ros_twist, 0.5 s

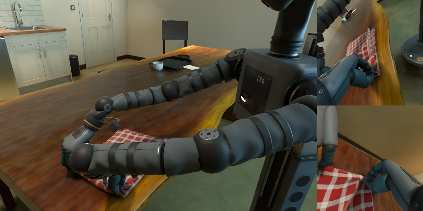R 643 -72 787, 9 5 -99, 85 51 10, 1, tips 16 40 123, 22 57 126, 4 56 125, -13 51 122, -27 52 110. L 512 42 788, 0 -1 -100, 39 92 -1, 0, tips 15 -41 123, 21 -56 125, 4 -57 125, -13 -55 123, -27 -54 109. Camera 484 502 1277, -17 -89 -43, -99 17 3

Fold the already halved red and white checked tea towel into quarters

right_twist: {linear: {x: 0.031, y: 0.034, z: 0.005}, angular: {x: 0.00, y: 0.01, z: -0.04}}
right_gripper: {position: 0.018}
right_thumb: {thumb_x: -0.004, thumb_y: -0.048, thumb_z: 0.011}
right_index: {index_x: 0.001, index_y: 0.032, index_z: 0.006}
right_middle: {middle_x: -0.001, middle_y: 0.022, middle_z: 0.003}
right_ring: {ring_x: 0.000, ring_y: 0.027, ring_z: 0.000}
right_little: {little_x: -0.001, little_y: 0.025, little_z: 0.000}
left_twist: {linear: {x: 0.033, y: 0.034, z: 0.005}, angular: {x: -0.01, y: 0.00, z: 0.14}}
left_gripper: {position: 0.019}
left_thumb: {thumb_x: -0.002, thumb_y: 0.044, thumb_z: 0.011}
left_index: {index_x: 0.002, index_y: -0.030, index_z: 0.005}
left_middle: {middle_x: -0.001, middle_y: -0.020, middle_z: 0.004}
left_ring: {ring_x: 0.001, ring_y: -0.026, ring_z: 0.000}
left_little: {little_x: 0.000, little_y: -0.025, little_z: 0.000}
